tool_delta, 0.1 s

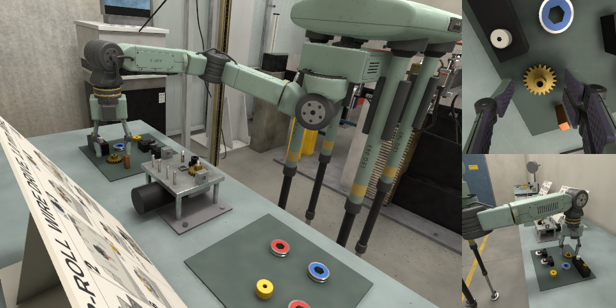R -293 349 705, 0 100 0, 93 0 36, 59. Base. Camera 390, 4 43 90, 100 -9 0

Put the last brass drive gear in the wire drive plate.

R500500515500500500492 B500500500
